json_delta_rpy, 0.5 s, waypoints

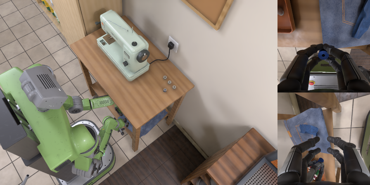R 385 -66 135, 42 -4 -91, -90 10 -42, 18, tips 18 -17 147, 18 17 146, -18 17 147, -18 -17 147. L 438 49 117, -1 1 -100, 0 -100 -1, 0, tips 19 4 147, 18 -7 147, -18 -6 146, -18 6 146. Camera 84 -542 1831, 30 33 -89, 79 -62 3

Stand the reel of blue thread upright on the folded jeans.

{"right": {"position": {"x": 0.0, "y": 0.1, "z": 0.0}, "rotation": {"roll": 0.0, "pitch": -0.1, "yaw": 0.0}, "thumb": {"thumb_x": 0.0, "thumb_y": 0.1, "thumb_z": 0.0}, "index": {"index_x": 0.0, "index_y": 0.8, "index_z": 0.5}}, "left": {"position": {"x": 36.2, "y": -46.3, "z": -40.7}, "rotation": {"roll": -0.5, "pitch": -0.4, "yaw": 0.0}, "thumb": {"thumb_x": -0.1, "thumb_y": -6.2, "thumb_z": -2.9}, "index": {"index_x": 0.0, "index_y": 9.4, "index_z": -4.3}, "middle": {"middle_x": 0.0, "middle_y": 8.2, "middle_z": -3.4}, "ring": {"ring_x": 0.0, "ring_y": -7.3, "ring_z": -3.2}}}
